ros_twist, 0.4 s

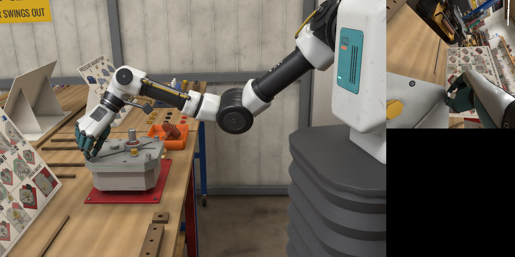R 613 -379 1020, 30 -22 -93, 59 80 0, 1, tips 15 36 124, 16 60 125, 7 44 73, -10 40 65, -21 39 59. Base. Camera 421 696 1442, -8 -94 -32, -99 10 -4

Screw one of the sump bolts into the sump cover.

twist: {linear: {x: 0.003, y: 0.000, z: 0.001}, angular: {x: 0.49, y: 0.26, z: -1.89}}
gripper: {position: 0.000}
thumb: {thumb_x: 0.003, thumb_y: 0.014, thumb_z: -0.006}
index: {index_x: 0.003, index_y: -0.014, index_z: -0.005}
middle: {middle_x: 0.000, middle_y: 0.000, middle_z: -0.006}
ring: {ring_x: 0.000, ring_y: 0.000, ring_z: -0.006}
little: {little_x: 0.003, little_y: 0.003, little_z: -0.006}
cmd_vel: {linear: {x: 0.000, y: 0.000}, angular: {z: 0.000}}
